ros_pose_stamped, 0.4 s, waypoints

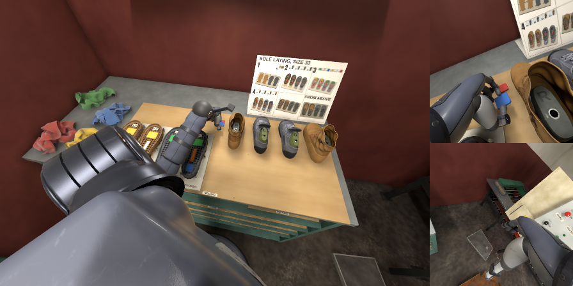R 423 -421 364, 0 0 -100, 91 -42 0, 96, tips 15 -12 123, 21 106 124, 4 106 125, -13 107 122, -28 104 102. L 507 414 63, 18 -20 -96, -75 -66 0, 13, tips 18 -27 107, 18 -65 108, 6 -45 64, -10 -42 58, -22 -41 52. Base. Head 45 53. Camera 103 52 642, 42 42 -80, 70 -71 0
right_pose: {position: {x: 0.4227, y: -0.4215, z: 0.3637}, orientation: {x: 0.844, y: 0.536, z: 0.000, w: 0.001}}
right_gripper: {position: 0.0960}
right_thumb: {thumb_x: 0.0150, thumb_y: -0.0120, thumb_z: 0.1231}
right_index: {index_x: 0.0211, index_y: 0.1057, index_z: 0.1242}
right_middle: {middle_x: 0.0040, middle_y: 0.1062, middle_z: 0.1253}
right_ring: {ring_x: -0.0125, ring_y: 0.1067, ring_z: 0.1216}
right_little: {little_x: -0.0281, little_y: 0.1044, little_z: 0.1022}
left_pose: {position: {x: 0.5074, y: 0.4144, z: 0.0629}, orientation: {x: 0.904, y: -0.406, z: 0.124, w: 0.055}}
left_gripper: {position: 0.0130}
left_thumb: {thumb_x: 0.0177, thumb_y: -0.0271, thumb_z: 0.1066}
left_index: {index_x: 0.0179, index_y: -0.0654, index_z: 0.1083}
left_middle: {middle_x: 0.0063, middle_y: -0.0448, middle_z: 0.0640}
left_ring: {ring_x: -0.0104, ring_y: -0.0415, ring_z: 0.0575}
left_little: {little_x: -0.0219, little_y: -0.0414, little_z: 0.0521}
base: {forward: 0.0000, left: 0.0000, turn_left: 0.000}
head: {pan: 0.780, tilt: 0.932}

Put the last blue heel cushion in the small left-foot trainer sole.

right_pose: {position: {x: 0.4224, y: -0.4213, z: 0.3638}, orientation: {x: 0.844, y: 0.536, z: 0.000, w: 0.001}}
right_thumb: {thumb_x: 0.0149, thumb_y: -0.0119, thumb_z: 0.1231}
left_pose: {position: {x: 0.4315, y: 0.4203, z: 0.0871}, orientation: {x: 0.798, y: -0.598, z: 0.064, w: 0.040}}
left_gripper: {position: 0.0000}
left_thumb: {thumb_x: 0.0179, thumb_y: -0.0296, thumb_z: 0.1052}
left_index: {index_x: 0.0185, index_y: -0.0606, index_z: 0.1064}
left_middle: {middle_x: 0.0063, middle_y: -0.0448, middle_z: 0.0639}
left_ring: {ring_x: -0.0106, ring_y: -0.0417, ring_z: 0.0574}
left_little: {little_x: -0.0214, little_y: -0.0409, little_z: 0.0522}
